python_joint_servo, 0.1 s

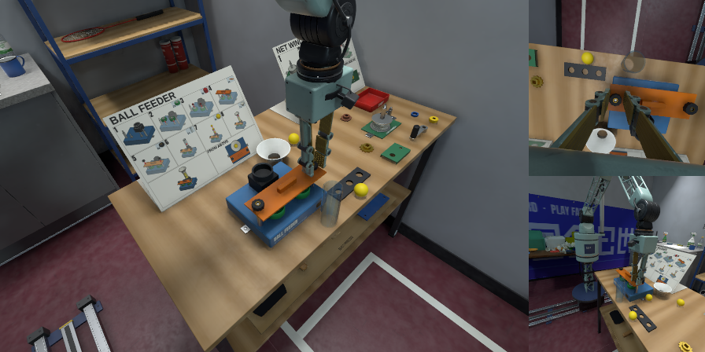R joints -4 57 81 0 42 96, 948 57 144, 0 0 -100, -100 3 0, 34. Torso joints 255. Base. Camera 525 -276 626, 44 57 -70, 74 -67 -8
arm.servo_j([-0.064, 0.993, 1.411, -0.008, 0.735, 1.668])
arm.gripper.move(0.034)
torso.move(0.255)
base.move(0.000, 0.000, 0.000)

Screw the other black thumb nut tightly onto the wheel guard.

arm.servo_j([-0.072, 1.000, 1.397, -0.004, 0.744, 1.675])
arm.gripper.move(0.033)
base.move(0.000, 0.000, -0.001)
